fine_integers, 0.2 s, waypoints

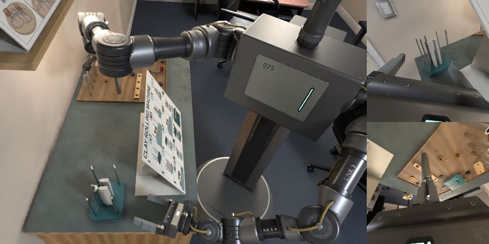R 217 -662 197, -41 -3 -91, 6 -100 1, 8. L 601 -182 121, 29 -96 0, -83 -25 -50, 110. Base. Camera 808 41 920, -56 -31 -77, -56 83 7
21711,-66227,19725,30522,914,-6482,751,60083,-18206,12127,11846,-14973,17816,11000,0,0,0

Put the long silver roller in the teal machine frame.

24204,-63637,19601,30917,-1614,-6502,30,60024,-18236,12089,11847,-14978,17816,11000,-1,2,-2
